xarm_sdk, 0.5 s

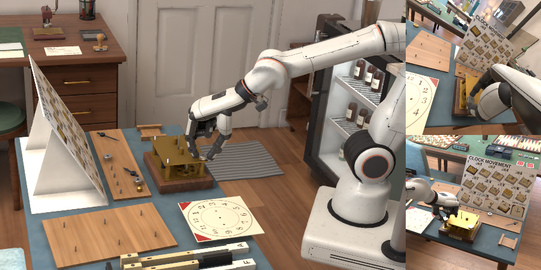R 481 159 102, 8 2 -100, 97 22 9, 6, tips 19 47 175, 23 86 178, 9 63 90, -14 59 80, -31 59 73. Base. Camera 70 1614 913, 25 -86 -45, -95 -31 7
arm.set_servo_cartesian([481.4, 158.8, 102.3, 175.1, 0.1, 102.8])
arm.set_gripper_position(40)
arm.move_thumb(18.7, 46.9, 175.4)
arm.move_index(22.8, 86.2, 177.8)
arm.move_middle(9.4, 62.9, 89.8)
arm.move_ring(-14.2, 59.3, 79.9)
arm.move_little(-30.9, 59.2, 72.9)
base.move(0.0, 0.0, 0.0)

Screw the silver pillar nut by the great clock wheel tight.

arm.set_servo_cartesian([480.9, 159.1, 99.9, 175.3, -0.1, 90.2])
arm.set_gripper_position(0)
arm.move_thumb(25.8, 65.8, 169.3)
arm.move_index(25.6, 65.6, 170.7)
arm.move_middle(9.4, 64.5, 89.3)
arm.move_ring(-14.2, 60.4, 79.1)
arm.move_little(-30.3, 59.1, 72.7)
base.move(0.0, -0.2, 0.0)
